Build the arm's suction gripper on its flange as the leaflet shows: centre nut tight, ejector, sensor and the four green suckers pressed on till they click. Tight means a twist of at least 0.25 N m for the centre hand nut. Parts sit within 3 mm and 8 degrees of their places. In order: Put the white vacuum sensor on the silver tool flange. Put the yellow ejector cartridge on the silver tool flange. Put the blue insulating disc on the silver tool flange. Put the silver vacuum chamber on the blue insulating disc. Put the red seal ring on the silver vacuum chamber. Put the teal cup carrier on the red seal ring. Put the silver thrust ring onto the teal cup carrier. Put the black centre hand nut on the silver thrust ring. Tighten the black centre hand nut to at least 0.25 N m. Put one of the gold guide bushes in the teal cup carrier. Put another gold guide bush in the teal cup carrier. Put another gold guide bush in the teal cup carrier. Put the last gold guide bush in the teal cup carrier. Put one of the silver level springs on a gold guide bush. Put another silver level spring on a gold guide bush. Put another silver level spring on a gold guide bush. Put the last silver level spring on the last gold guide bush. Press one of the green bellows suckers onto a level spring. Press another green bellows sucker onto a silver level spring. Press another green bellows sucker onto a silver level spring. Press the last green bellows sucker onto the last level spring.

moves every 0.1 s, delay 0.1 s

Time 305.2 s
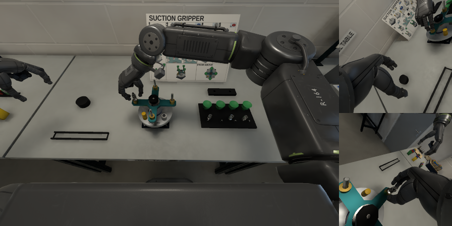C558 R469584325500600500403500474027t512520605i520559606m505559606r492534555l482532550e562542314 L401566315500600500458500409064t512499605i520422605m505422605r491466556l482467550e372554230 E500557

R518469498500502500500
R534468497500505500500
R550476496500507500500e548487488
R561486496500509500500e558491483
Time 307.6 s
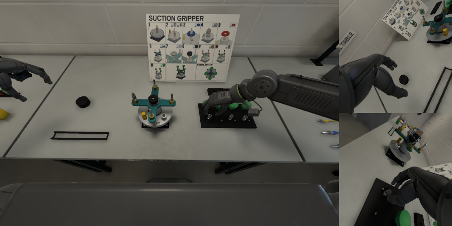C558 R545608321500600500403500525027t512520604i520559606m505559606r492534555l482532550e623552270 L401566315500600500458500409064t512499605i520422605m505422605r491466556l482467550e372554230 E500557

hold
hold
hold
hold
R499500499
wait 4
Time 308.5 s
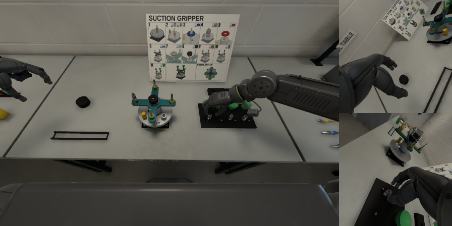C558 R545608321500600500403500525027t512520604i520559606m505559606r492534555l482532550e623552270 L401566315500600500458500409064t512499605i520422605m505422605r491466556l482467550e372554230 E500557

R501507500
R501513500501500501500
R501517499
R500515499
R500510499
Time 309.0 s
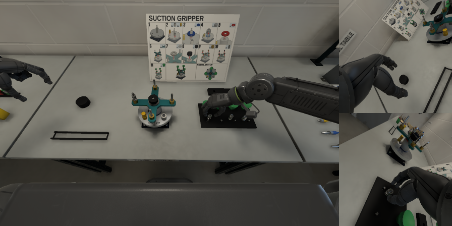C558 R545612321500600500403500525027t512520604i520559606m505559606r492534555l482532550e623553270 L401566315500600500458500409064t512499605i520422605m505422605r491466556l482467550e372554230 E500557

hold
hold
hold
hold
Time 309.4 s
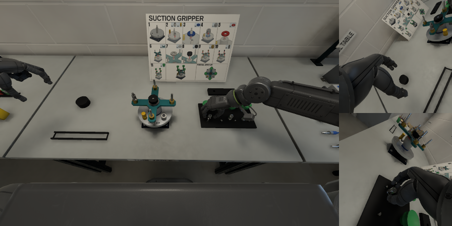C558 R545614321499600500403499525027t512520604i520559606m505559606r492534555l482532550e623554271 L401566315500600500458500409064t512499605i520422605m505422605r491466556l482467550e372554230 E500557

Rt500504500i500494499m500494499
hold
Rt500504500i500494500m500494500
Rt500504500i500496500m500495500
Ri500496500m500496500
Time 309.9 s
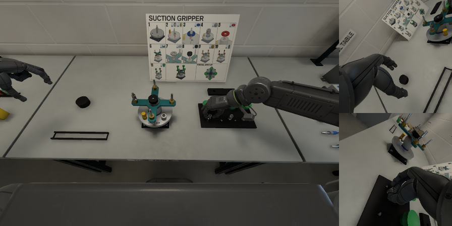C558 R545614321499600500403499525016t512524604i520552605m505552605r492534555l482532550e623554271 L401566315500600500458500409064t512499605i520422605m505422605r491466556l482467550e372554230 E500557

Rt500503500i500495500m500495500
Rt500504500i500495500m500495500
Rt500504500i500495500m500495500
Rt500501500i500497500m500499500
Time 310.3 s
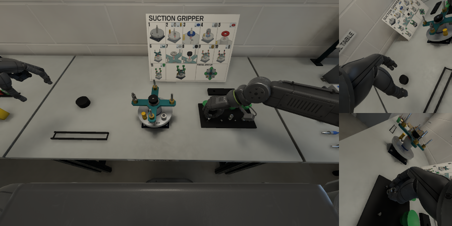C558 R545614321499600501403499525009t512526605i521548606m505547606r492534555l482532550e623554271 L401566315500600500458500409064t512499605i520422605m505422605r491466556l482467550e372554230 E500557

Rt501505498i499498499m500498498
Rt501507498m500497498r500500498l501500498
Rt501508498i499497499m500496498
Rr500500497
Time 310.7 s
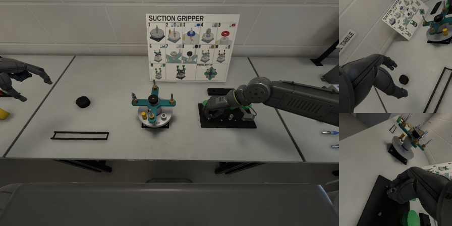C558 R545614321499600500403499525008t513527604i520548605m506547605r492534554l482532549e623554271 L401566315500600500458500409064t512499605i520422605m505422605r491466556l482467550e372554230 E500557

Rt500507499i499496499l500500498
R500498499r500500498
R501494499
R498488500t500507498r500501498l500501499
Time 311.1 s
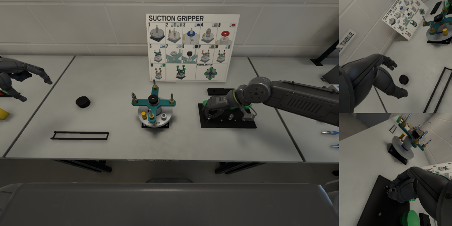C558 R545613321499600500403499525008t513527605i520547606m506547605r492534552l482533547e623554270 L401566315500600500458500409064t512499605i520422605m505422605r491466556l482467550e372554230 E500557

R494480501500499500500e498490506
R485472505500498500500e493488515
R472466509500496500500
R461464513500495500500
